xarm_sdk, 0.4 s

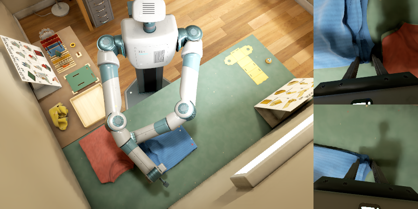R 758 -50 19, -7 11 -99, 50 -86 -13, 47. L 559 -145 19, -6 11 -99, 48 -87 -12, 49. Base. Camera 828 -81 1452, -35 6 -94, 14 99 1
right.set_servo_cartesian([757.7, -49.9, 18.8, -172.7, 0.2, 30.2])
right.set_gripper_position(314)
left.set_servo_cartesian([559.5, -145.1, 18.5, -172.9, -0.1, 29.2])
left.set_gripper_position(327)
base.move(0.0, 0.0, 0.0)

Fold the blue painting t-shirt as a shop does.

right.set_servo_cartesian([755.7, -45.3, 17.3, -173.0, 0.1, 30.2])
right.set_gripper_position(246)
left.set_servo_cartesian([557.3, -141.8, 17.4, -172.8, -0.1, 29.2])
left.set_gripper_position(228)
